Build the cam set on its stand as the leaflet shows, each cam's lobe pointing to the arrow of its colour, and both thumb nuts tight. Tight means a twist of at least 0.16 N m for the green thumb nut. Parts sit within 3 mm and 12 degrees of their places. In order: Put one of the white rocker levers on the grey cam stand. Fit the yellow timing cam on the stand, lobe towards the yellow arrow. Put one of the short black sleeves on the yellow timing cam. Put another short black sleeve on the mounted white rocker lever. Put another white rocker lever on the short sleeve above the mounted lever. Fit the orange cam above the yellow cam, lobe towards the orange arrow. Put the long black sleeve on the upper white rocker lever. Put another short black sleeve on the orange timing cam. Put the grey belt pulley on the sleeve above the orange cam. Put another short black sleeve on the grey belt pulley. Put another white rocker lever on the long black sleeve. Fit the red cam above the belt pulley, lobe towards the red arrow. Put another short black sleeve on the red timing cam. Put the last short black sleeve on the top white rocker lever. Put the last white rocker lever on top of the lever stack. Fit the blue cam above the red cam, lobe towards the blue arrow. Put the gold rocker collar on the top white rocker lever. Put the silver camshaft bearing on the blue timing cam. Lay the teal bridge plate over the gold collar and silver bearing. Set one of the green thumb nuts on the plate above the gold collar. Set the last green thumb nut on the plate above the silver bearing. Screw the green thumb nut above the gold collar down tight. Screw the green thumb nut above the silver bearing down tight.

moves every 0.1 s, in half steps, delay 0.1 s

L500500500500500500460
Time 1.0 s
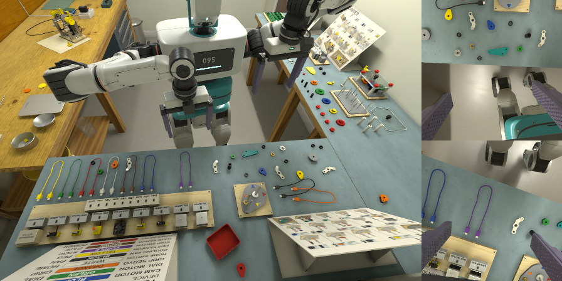C554 R482631363500600500596500529128e408576356 L555605392500600500404500471128e607550445

L501508496500500500460
L507518490500498500460
L514538480500496500500
L522562466500496500460
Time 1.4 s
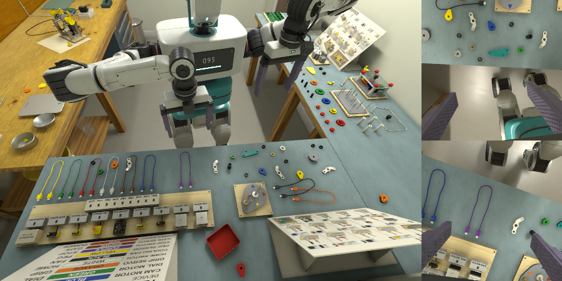C554 R482631363500600500596500529128e408576356 L556608390500600500405500470101e607551444

L527582454500494500460
L532594447500492500460e509528470
L534600444500492500460e506530467
L534600444499492499460e508536463
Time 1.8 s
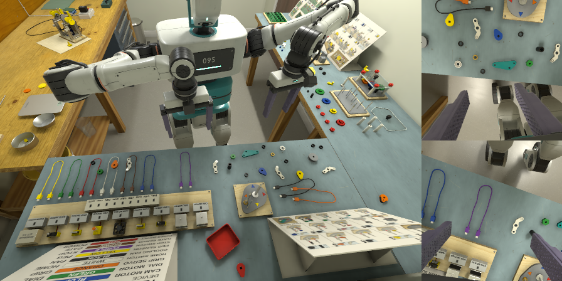C554 R482631363500600500596500529128e408576356 L563627380500600501406500465063e610557439

L533602443497492500480e505536460
L534602441497492500500
L536600443499492499500
L536600443499492499500
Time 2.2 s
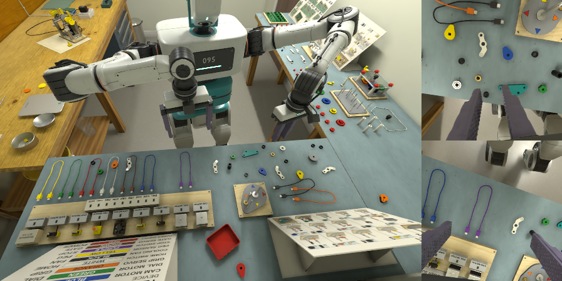C554 R482631363500600500596500529128e408575356 L570649367500600501409500459032e611565429

L533602443497492500500
L533602443497492500500e496564458
L529596453497494500500
L519590466497496500500
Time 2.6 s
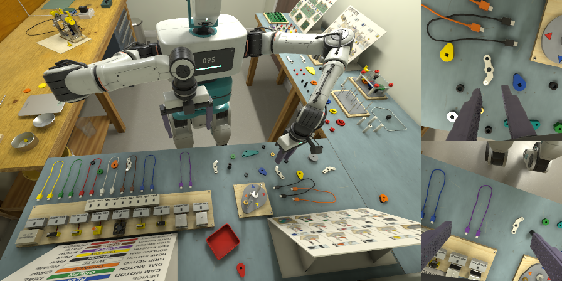C554 R482631363500600500596500529128e408576356 L578672356500600501411500454032e610578419

L511570480
L503546491
L501524496
L501508499499498499500
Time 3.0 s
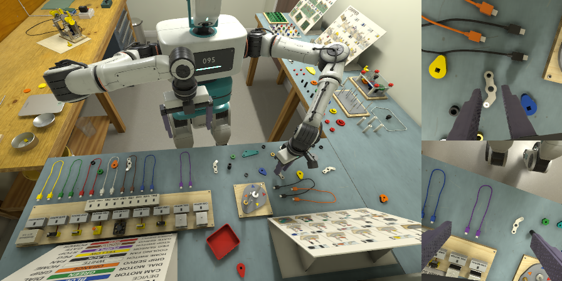C554 R482631363500600500596500529128e408576356 L580686352500600501412500453032e609587414

hold
hold
L500502500
L501508499
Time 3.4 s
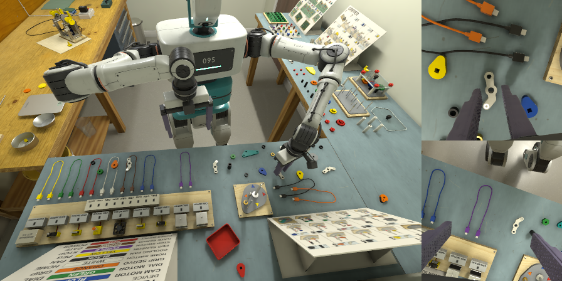C554 R482631363500600500596500529128e408576356 L580686352500600500412500452032e609587414

L503516500500502500500
L501520499
L500520500
L500512500
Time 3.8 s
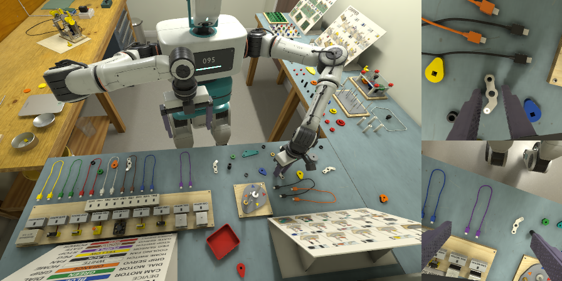C554 R482631363500600500596500529128e408576356 L580690352500600500412500453032e609589413

L500504500
hold
L500500500500500500468
hold
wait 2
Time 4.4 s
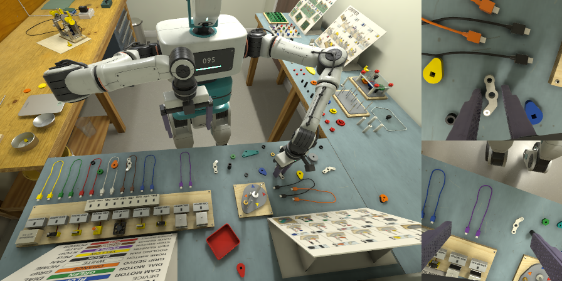C554 R482631363500600500596500529128e408576356 L580691352500600500412500453029e609590413

hold
hold
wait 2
L500486500e499486501
L500470500
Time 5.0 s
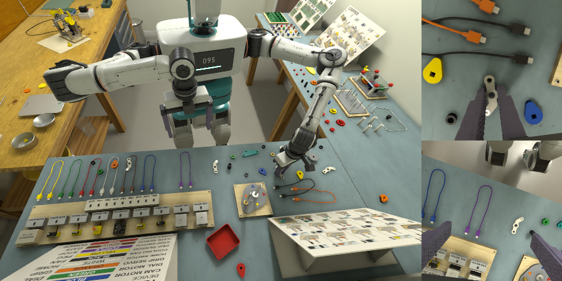C554 R482631363500600500596500529128e408576356 L581691352500600500412500453018e609590413

L497444500
L500420500
L500400500e503454520
L499392501e500450520
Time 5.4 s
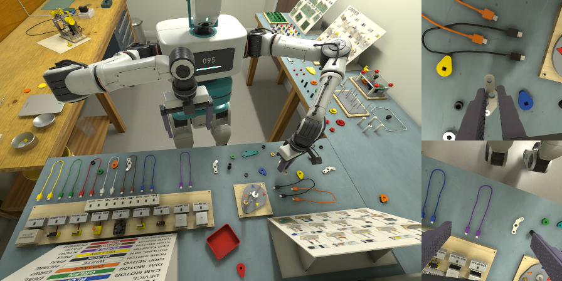C554 R482631363500600500596500529128e408576356 L581676352500600500412500453018e609584415

L500398500e497456517
L500412500e496466513
L500438500e496476510
L500462500
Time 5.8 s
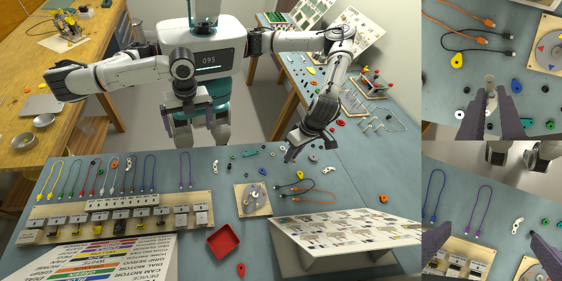C554 R482631363500600500596500529128e408576356 L580655352500600500412500453018e609574420

L500482500
hold
hold
B500500499
B496500490
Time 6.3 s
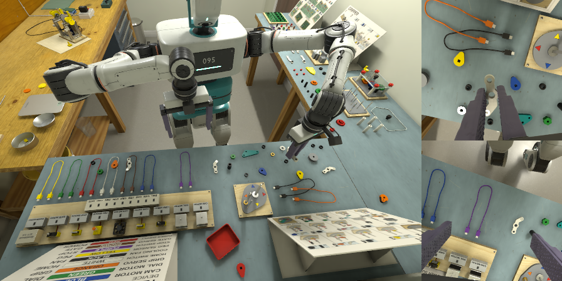C554 R482631363500600500596500529128e408576356 L580651352500600500412500453018e609572420

B489500473
L497498500 B482501456
R494498503 B478501445
L497500500 B476501442
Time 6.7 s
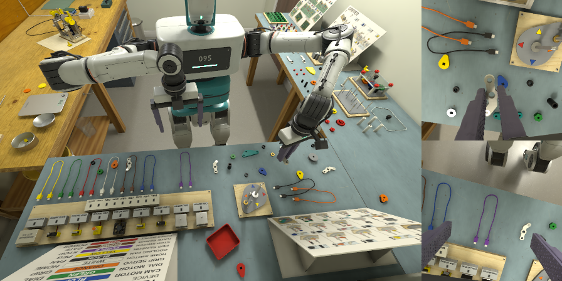C554 R472631369500600500598500520128e400576367 L568651348500600500408500462018e604572415

R500500500 B477501445
B482501455
L503500500 B489501471
B496500489
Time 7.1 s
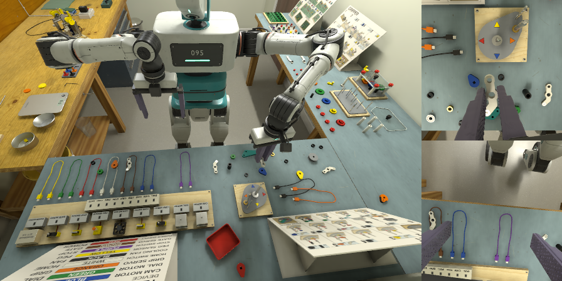C554 R456631382500600500600500504128e384576392 L548651346501600500403501476018e594572406

R504502496 L504502499
hold
R500500500
hold
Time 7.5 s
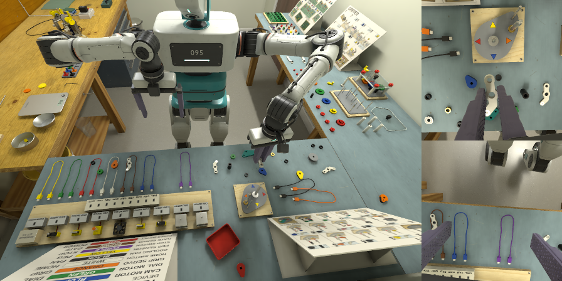C554 R456631382500600500600500504128e383576395 L548652346500600500403500477018e593572405

hold
hold
L497500489
L490500473500502500500
L482504449500506500500
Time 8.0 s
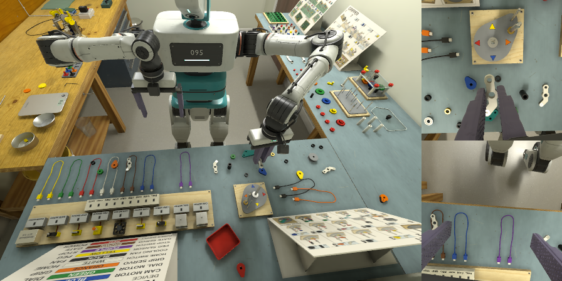C554 R456631382500600500600500504128e383576395 L547651344500600500403500477018e592572404

L476504427500508500500
L469504409499508499500
L467506402497508500500e406526445
L472510417497506500500
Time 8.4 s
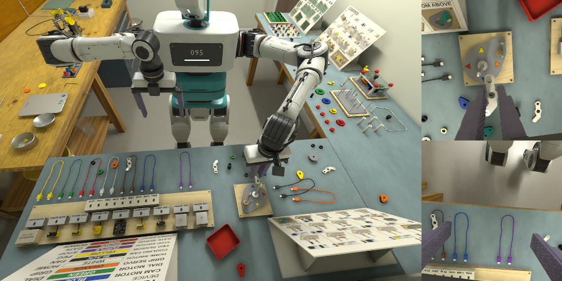C554 R456631382500600500600500504128e383576395 L542652327500600501401500483018e579577394

L479514438496506499500
L489522465
L497524486
L501516496
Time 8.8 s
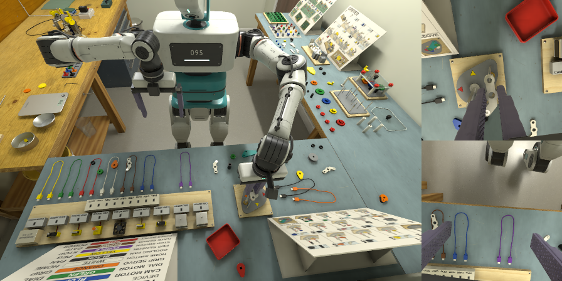C554 R456631382500600500600500504128e383576395 L538656316500600500401500486018e564583386

hold
L500500500
hold
hold
L501506501501502501500
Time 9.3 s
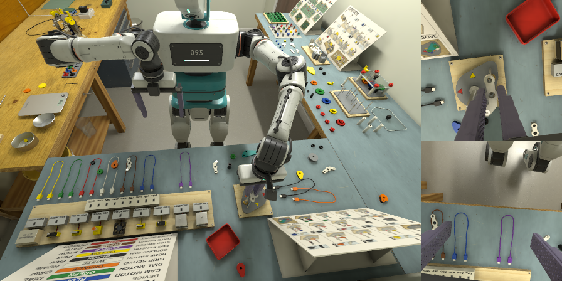C554 R456631382500600500600500504128e383576395 L538658316500600500401500486018e564584386

L501512501
L501520501500502500500
L501526501
L500534500
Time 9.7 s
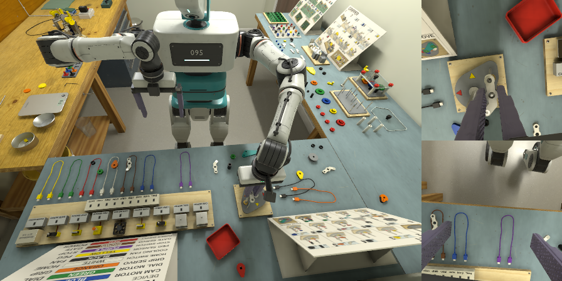C554 R456631382500600500600500504128e383576395 L538661316500600500401500488018e564586386

L500542500
L500556500
L500566500e494526494
L500568500
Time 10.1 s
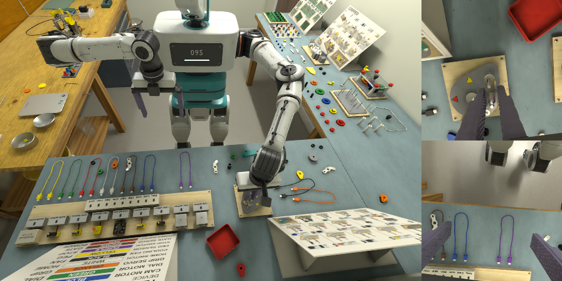C554 R456631382500600500600500504128e383576395 L538672316500600500401500488018e565591385

L500560500
L500544500
L500526500
L500512500
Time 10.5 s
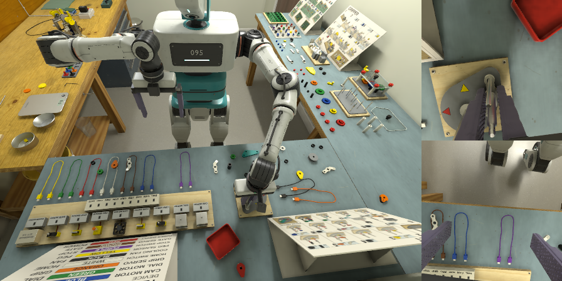C554 R456631382500600500600500504128e383576395 L538684316500600500401500488018e563597385

hold
hold
L500502500500500500510
L500502500500500500507
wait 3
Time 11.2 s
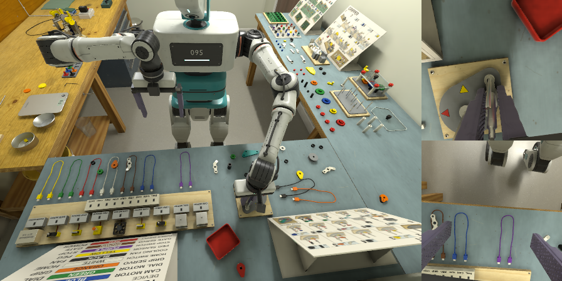C554 R456631382500600500600500504128e383576395 L538684316500600500401500488018e563598385

hold
L500496500
L500486500
L499470499
